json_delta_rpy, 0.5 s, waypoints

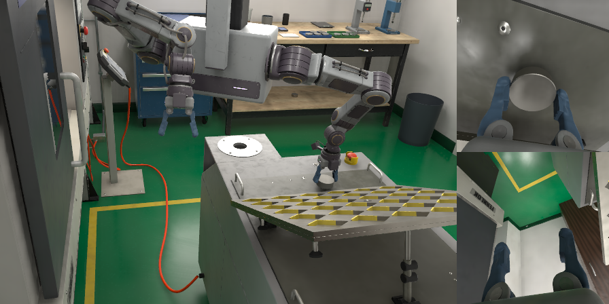R 329 -34 1243, 45 13 -88, -31 95 -2, 72. L -128 382 918, 0 0 -100, -47 88 -1, 63. Base. Camera 1287 310 1738, -86 -19 -47, -24 97 6

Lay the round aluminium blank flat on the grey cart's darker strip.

{"right": {"position": {"x": 0.0, "y": 0.2, "z": 0.0}, "rotation": {"roll": -0.1, "pitch": -0.5, "yaw": -0.2}}, "left": {"position": {"x": 0.5, "y": 0.6, "z": -4.3}, "grip": 0.74}}
